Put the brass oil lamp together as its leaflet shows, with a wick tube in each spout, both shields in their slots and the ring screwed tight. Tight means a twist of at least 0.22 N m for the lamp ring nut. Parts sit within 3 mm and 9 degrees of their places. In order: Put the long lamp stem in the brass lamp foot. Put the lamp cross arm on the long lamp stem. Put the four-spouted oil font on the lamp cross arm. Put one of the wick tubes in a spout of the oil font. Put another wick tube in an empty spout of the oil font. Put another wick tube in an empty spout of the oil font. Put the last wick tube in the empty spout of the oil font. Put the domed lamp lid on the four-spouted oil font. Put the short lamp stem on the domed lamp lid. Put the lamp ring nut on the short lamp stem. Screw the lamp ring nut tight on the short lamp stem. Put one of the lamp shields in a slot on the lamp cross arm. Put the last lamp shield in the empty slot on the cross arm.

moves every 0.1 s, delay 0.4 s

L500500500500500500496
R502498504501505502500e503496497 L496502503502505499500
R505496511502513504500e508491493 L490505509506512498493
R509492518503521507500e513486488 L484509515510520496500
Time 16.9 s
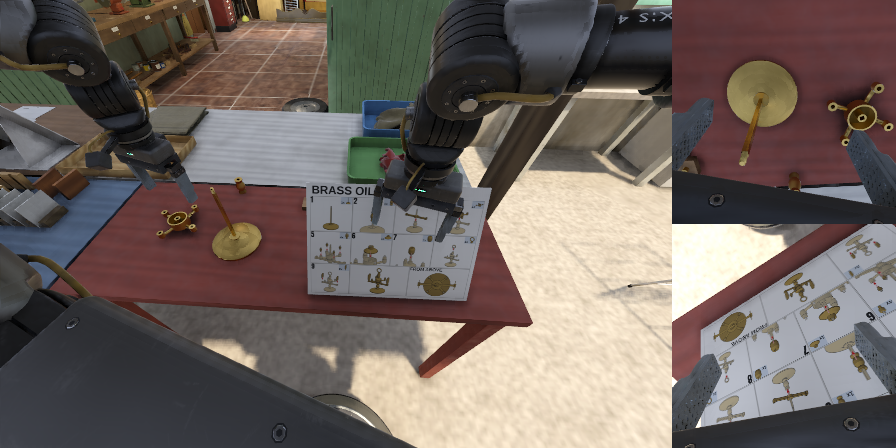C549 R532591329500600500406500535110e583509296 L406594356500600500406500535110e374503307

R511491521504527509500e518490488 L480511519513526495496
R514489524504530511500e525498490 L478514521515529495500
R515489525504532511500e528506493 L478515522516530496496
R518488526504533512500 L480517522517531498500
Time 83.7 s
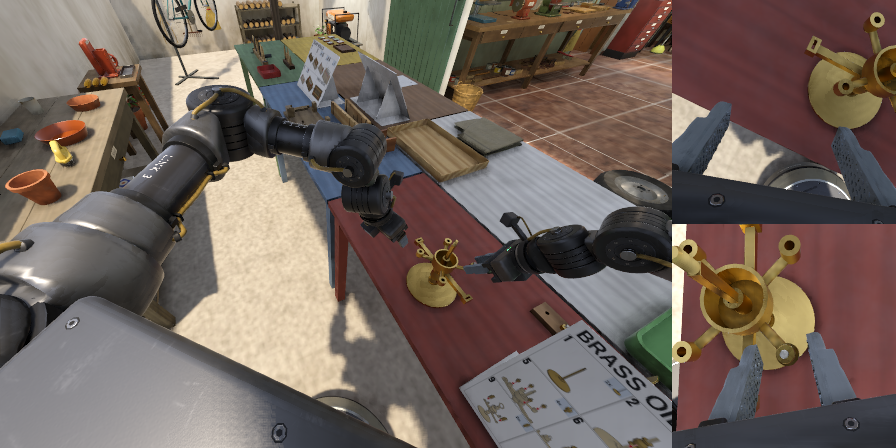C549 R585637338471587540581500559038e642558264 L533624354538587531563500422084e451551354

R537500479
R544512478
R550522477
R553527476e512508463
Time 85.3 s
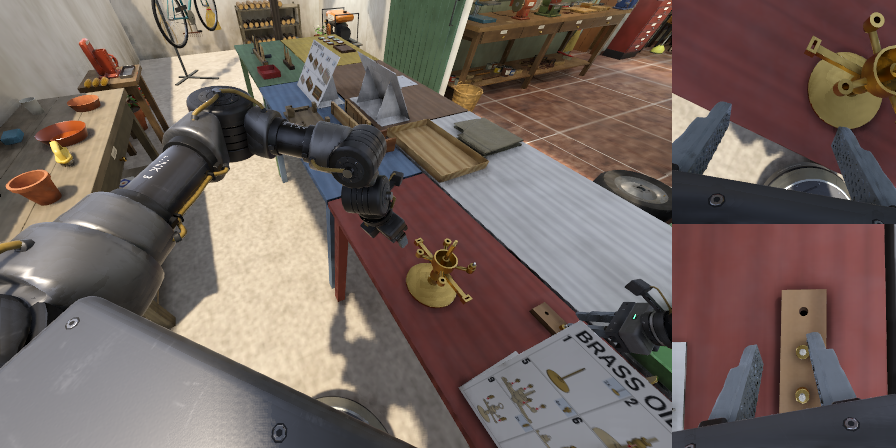C549 R646655309470586540580500560038e655563228 L533624354538587531563500422084e451552354

hold
R496509505
R494518509500501500500
R492523511
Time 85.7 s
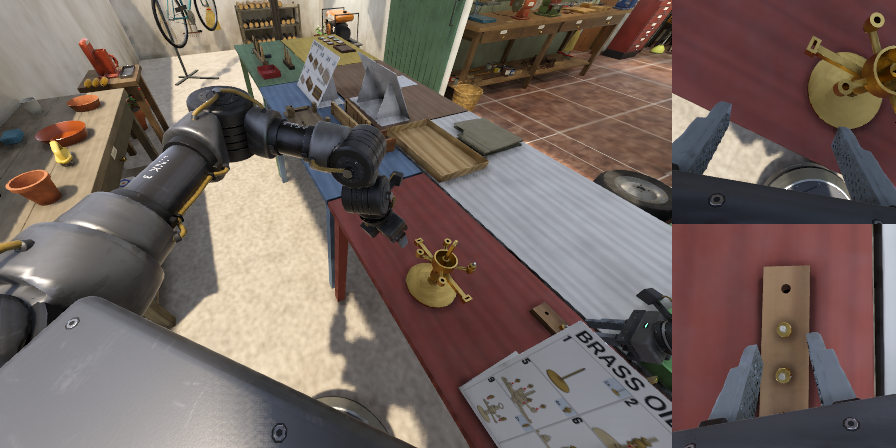C549 R652659306470586540580500560038e655564227 L533624354538587531563500422084e451552354

R493519510
R494514508
R495511505
R497506503
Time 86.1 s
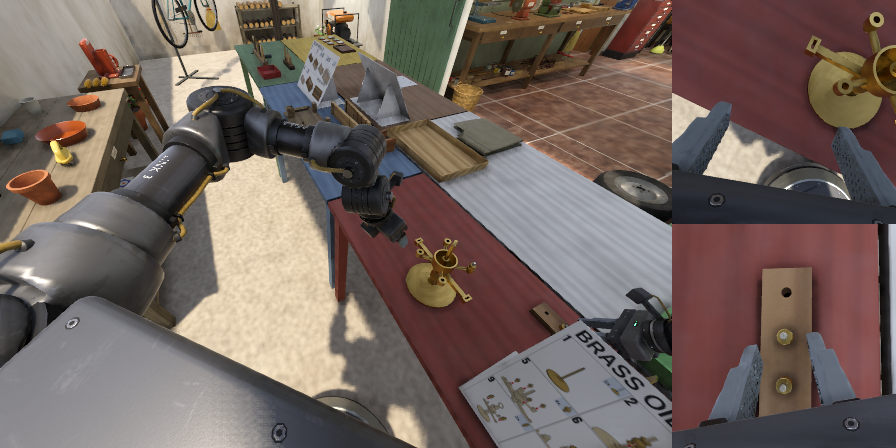C549 R651663308470587540581500559038e654566230 L533624354538587531563500422084e451552354

hold
hold
R500500500500500500462
hold
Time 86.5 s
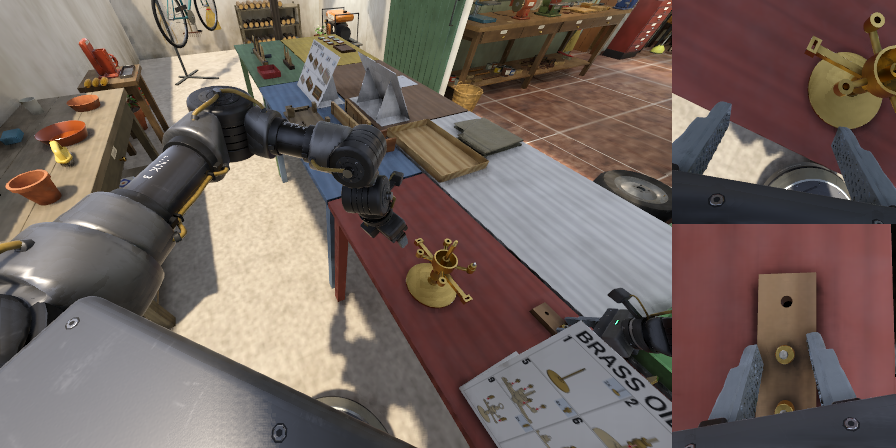C549 R648669311470587540581500559038e653570234 L533624354538587531563500422084e451552354

hold
hold
hold
hold
hold
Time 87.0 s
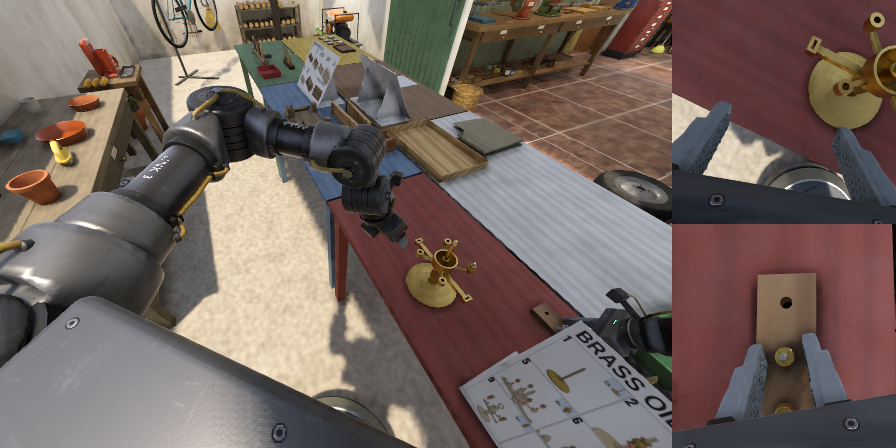C549 R648669311470587540581500559031e652570234 L533624354538587531563500422084e451552354

hold
R500493500e502493500
R500487500
R499479500500499500500
R495475500500498500500
R485472503500496500500
R474471506500494500500
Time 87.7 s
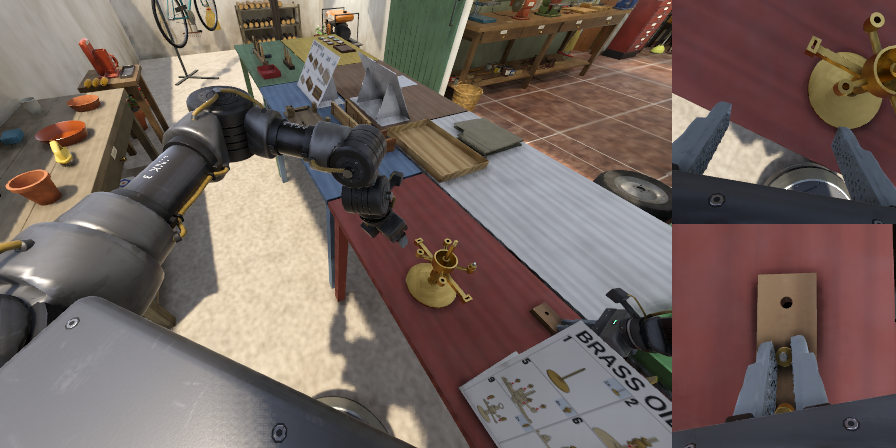C549 R648668311470587540581500559014e652570234 L533624354538587531563500422084e451552354

R461473510500491500500
R451476512499488500500
R444479512499485501500
R443480512500484501500
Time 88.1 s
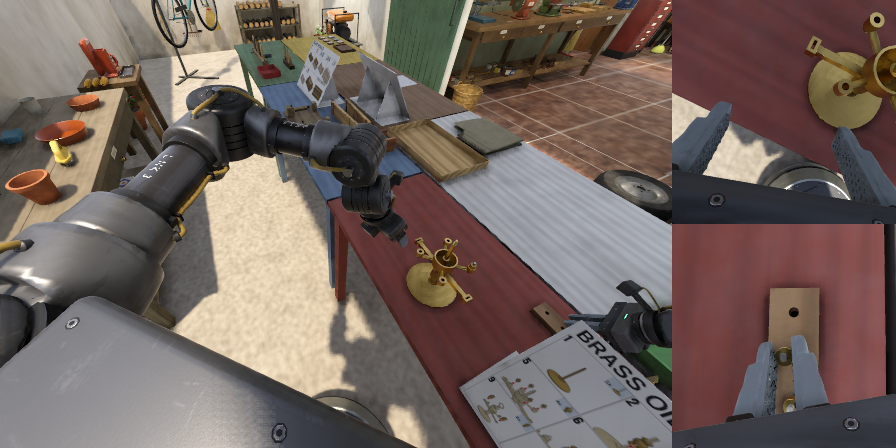C549 R647660311470587540580500560014e654564232 L533623354538587531562500422084e451551354

R444481512500483501500
R444482512500483500500e492489531
R443481511500483500500
R442481510500483500500
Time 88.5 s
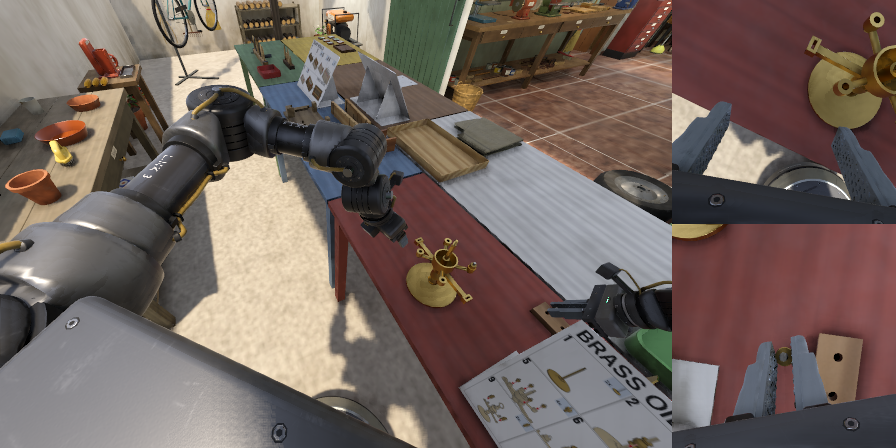C549 R629650315464587534570500572014e654560235 L533624354538587531563500422084e451551354

R443482511500484500500
R444483512500485500500
R446484512500486500500
R449485512500488501500
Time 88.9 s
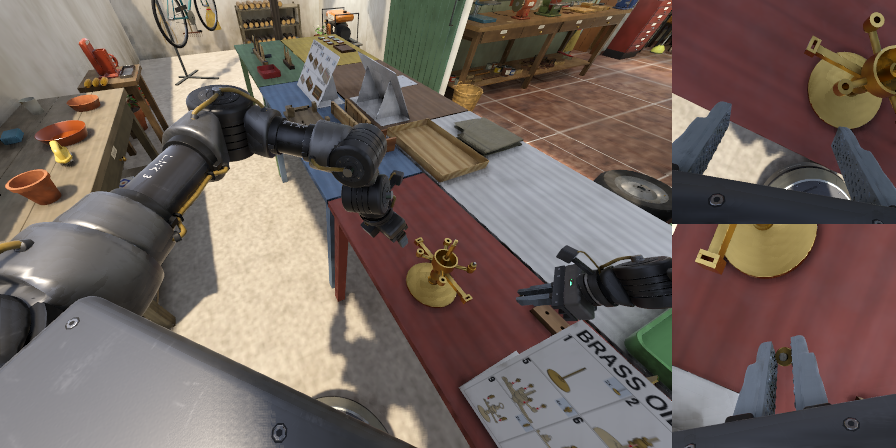C549 R607642320457587526552500586014e651556246 L533623354538587531563500422084e451551354

R454487510500491501500
R462488508500494500500
R477493504500496500500
R491496502
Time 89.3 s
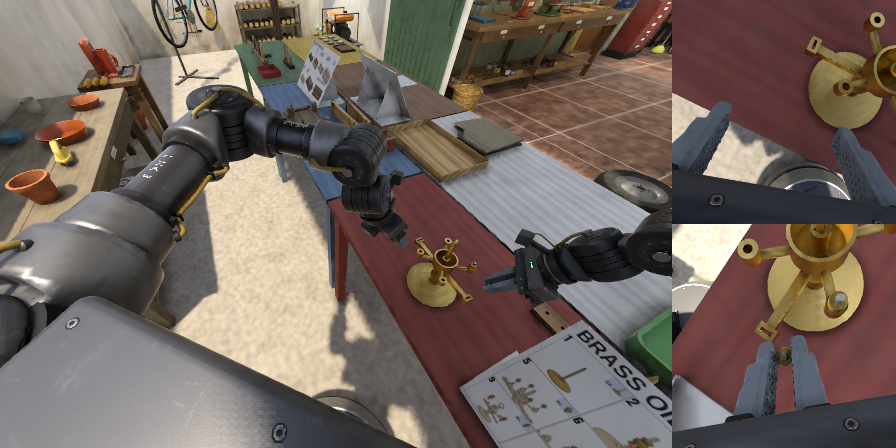C549 R586636324453587517533500594014e645553260 L533623354538587531563500422084e451551354

hold
hold
hold
hold
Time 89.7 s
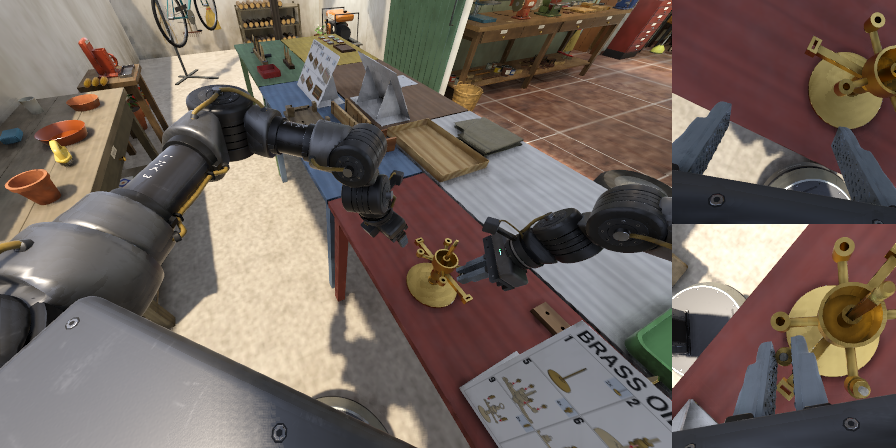C549 R571631327452587512524500597014e639551270 L533623354538587531563500422084e451551354

R499500500
R498500500
R496500501
R495500501
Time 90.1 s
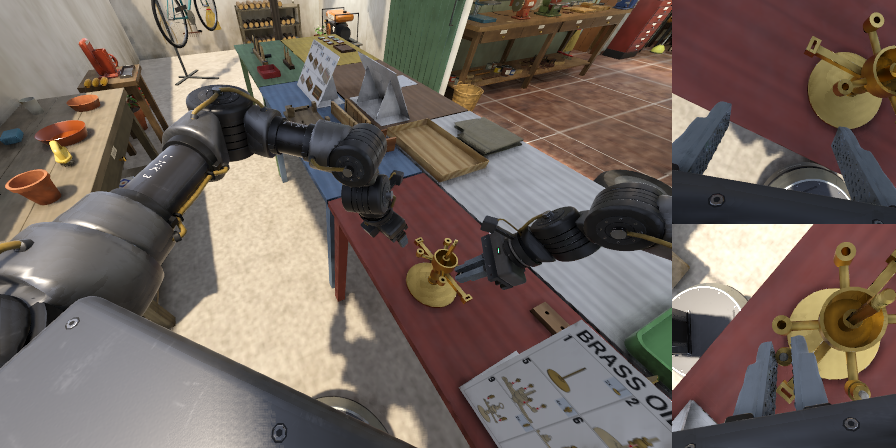C549 R571631327451586512523500597014e638552270 L533623354538587531563500422084e451551354

R494500502
R494501502
R494501502
R495501501
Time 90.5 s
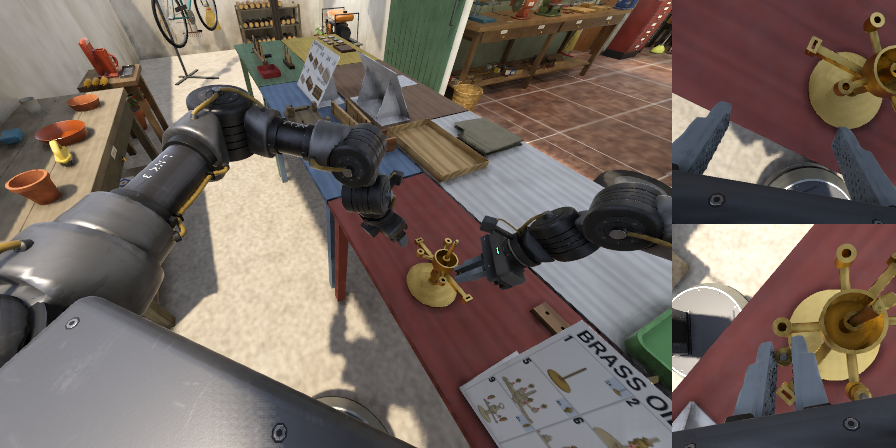C549 R570631327451586512524500597014e638552270 L533623354538587531563500422084e451551354

R495500501
R495500501
R494500501
R494500501
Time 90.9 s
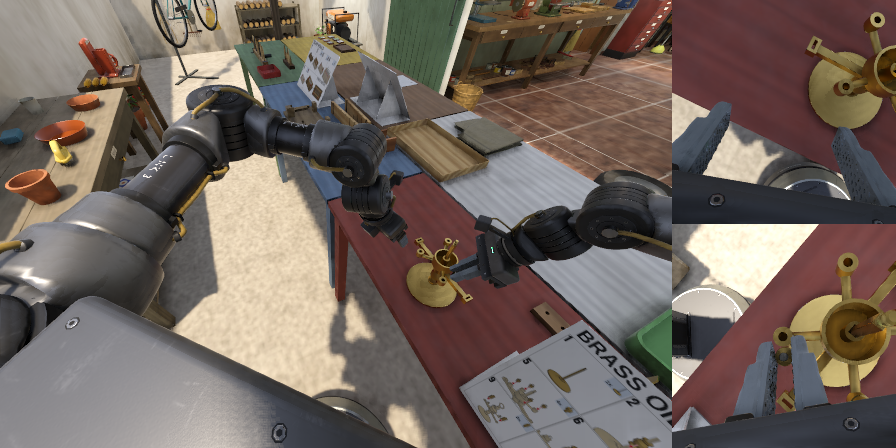C549 R568632328451586512523500597014e637552272 L533623354538587531563500422084e451551354

R494500501e497496505
R495500501e497496504
R496501501e498498504
R497503500e499502502
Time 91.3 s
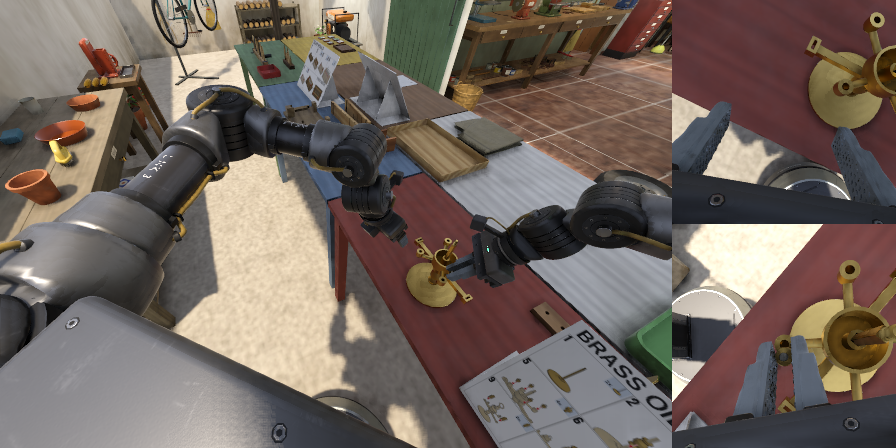C549 R566632329451586512524500597014e636552273 L533623354538587531563500422084e451551354

R499504500e500503502
R500505500e500504501
R500505501
R500505500
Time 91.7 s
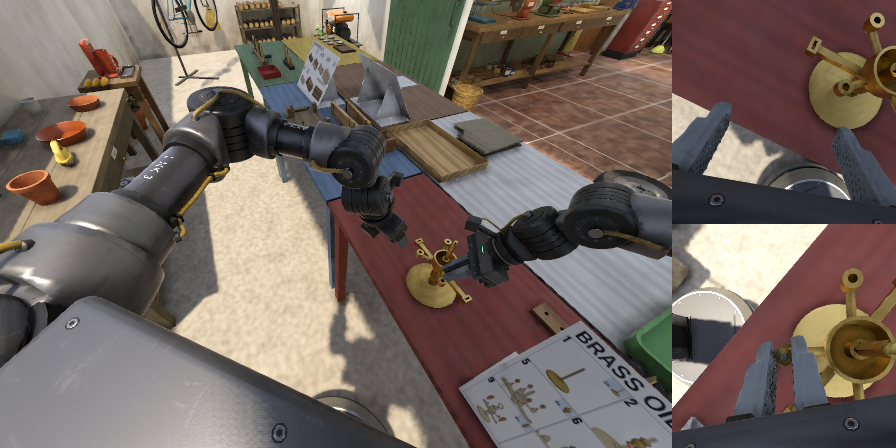C549 R564633329451586511524500597014e635552275 L533624354538587531563500422084e451552354

R500505500
R500506499
R500507499
R500510499
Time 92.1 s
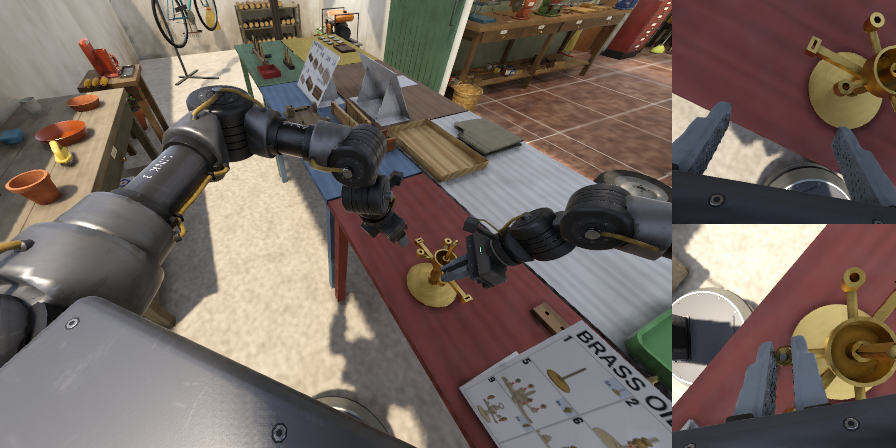C549 R564634329451586512524500597014e634553275 L533624354538587531563500422084e451552354

R500500501500500500500
R500500500
hold
hold
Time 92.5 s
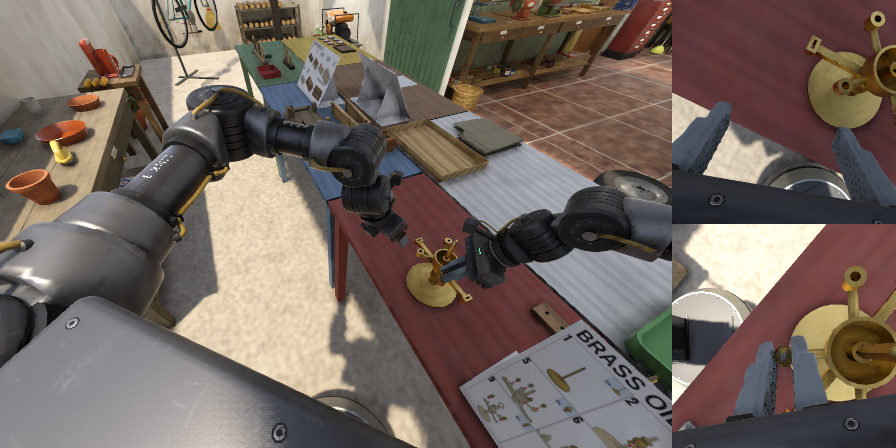C549 R564635330451586512524500597014e635554275 L533623354538587531562500422084e451551354

hold
hold
R500500500499500500500
R500500498499500499500
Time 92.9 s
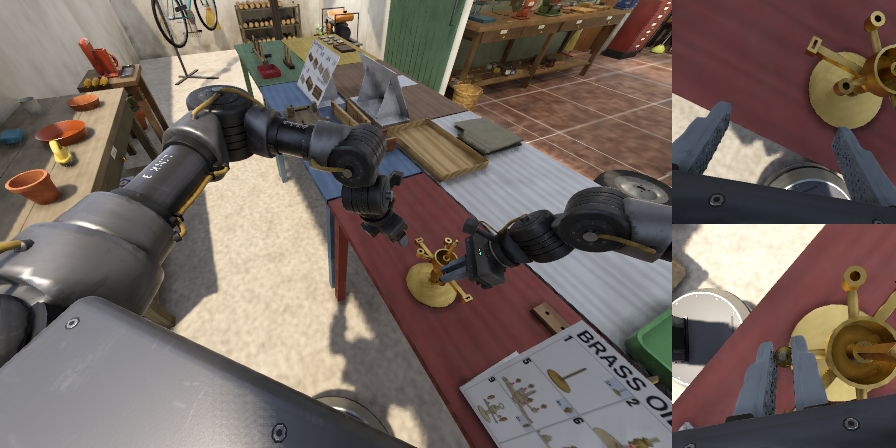C549 R564635329451586512524500597014e635554275 L533624354538587531563500422084e451551354

R500500496498500499500
R500501495
R499501496
hold
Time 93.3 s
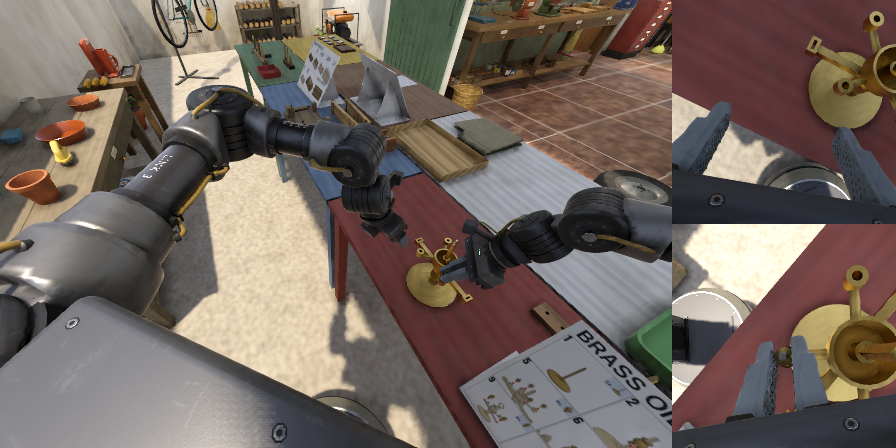C549 R564635329451586512524500597014e634554275 L533624354538587531563500422084e451551354

R499501499
R500502499
R500504499
R500505499
